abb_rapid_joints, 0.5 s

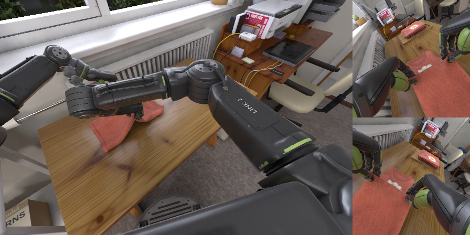R joints 89 -8 -93 84 57 -115 148, 476 69 98, 22 7 -97, 52 -86 5, 3, tips 16 37 125, 22 53 126, 5 57 125, -13 49 122, -28 50 109. L joints 84 29 -83 53 121 -72 -47, 591 128 98, -20 -14 -97, -37 93 -6, 2, tips 16 -36 125, 21 -53 126, 7 -53 126, -13 -47 121, -28 -49 109. Torso joints 286. Base. Head -14 52. Camera 96 -17 508, 60 -15 -78, -25 -97 0
T_ROB_R: MoveAbsJ [88.6,-7.6,-92.9,83.7,57.1,-115.5,147.7], vmax, fine, tool0;
T_ROB_R: g_MoveTo 3.1;
T_ROB_R: Set_thumb [16.0,37.0,124.9];
T_ROB_R: Set_index [22.3,52.8,126.4];
T_ROB_R: Set_middle [4.8,57.3,124.5];
T_ROB_R: Set_ring [-12.7,48.6,122.1];
T_ROB_R: Set_little [-27.7,49.8,109.1];
T_ROB_L: MoveAbsJ [84.4,28.8,-82.6,52.8,121.3,-71.6,-46.9], vmax, fine, tool0;
T_ROB_L: g_MoveTo 2.0;
T_ROB_L: Set_thumb [16.1,-35.9,125.0];
T_ROB_L: Set_index [20.9,-53.0,126.4];
T_ROB_L: Set_middle [6.6,-52.6,126.0];
T_ROB_L: Set_ring [-12.9,-47.5,121.2];
T_ROB_L: Set_little [-27.9,-48.7,109.5];
Set_torso [285.9];
Set_base [0.0,0.0,0.0];
Set_head [-14.2,51.6];

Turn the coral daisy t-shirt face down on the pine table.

T_ROB_R: MoveAbsJ [92.7,-5.2,-92.3,85.4,60.7,-115.5,146.6], vmax, fine, tool0;
T_ROB_R: g_MoveTo 0.0;
T_ROB_R: Set_thumb [21.3,80.6,99.5];
T_ROB_R: Set_index [17.8,26.1,112.2];
T_ROB_R: Set_middle [4.5,47.5,120.3];
T_ROB_R: Set_ring [-12.6,49.1,121.9];
T_ROB_R: Set_little [-27.6,49.8,109.1];
T_ROB_L: MoveAbsJ [87.1,26.2,-82.3,50.4,121.4,-73.5,-45.2], vmax, fine, tool0;
T_ROB_L: g_MoveTo 0.0;
T_ROB_L: Set_thumb [21.4,-80.8,99.2];
T_ROB_L: Set_index [18.8,-26.5,113.1];
T_ROB_L: Set_middle [5.3,-38.5,118.7];
T_ROB_L: Set_ring [-12.9,-47.4,121.2];
T_ROB_L: Set_little [-27.8,-48.7,109.5];
Set_base [0.1,0.1,0.0];
